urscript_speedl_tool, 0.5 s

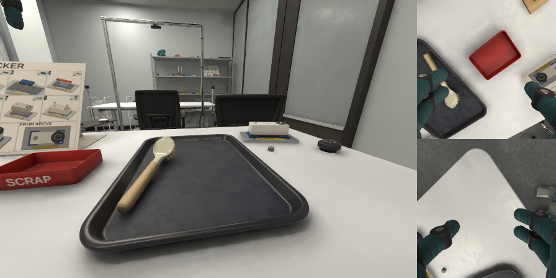R 391 -2 99, 4 99 15, -41 16 -90, 65, tips 0 -41 146, 12 41 147, -12 41 147. L -320 -100 268, 0 100 0, -86 0 51, 92, tips 0 55 146, 12 -54 147, -12 -54 147. Base. Head 24 17. Camera 923, 0 30 96, 100 0 0

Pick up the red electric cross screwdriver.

speedl(in_tool([0.000, 0.000, 0.000, 0.00, 0.00, 0.00]), a=5) # right
rq_move(123) # right
set_thumb([0.000, 0.000, 0.000]) # right
set_index([0.000, 0.000, 0.000]) # right
set_middle([0.000, 0.000, 0.000]) # right
speedl(in_tool([0.000, 0.000, 0.000, 0.00, 0.00, 0.00]), a=5) # left
rq_move(68) # left
set_thumb([0.000, 0.000, 0.000]) # left
set_index([0.000, 0.000, 0.000]) # left
set_middle([0.000, 0.000, 0.000]) # left
set_base([0.003, 0.029, 0.445])
set_head([0.00, 0.00])
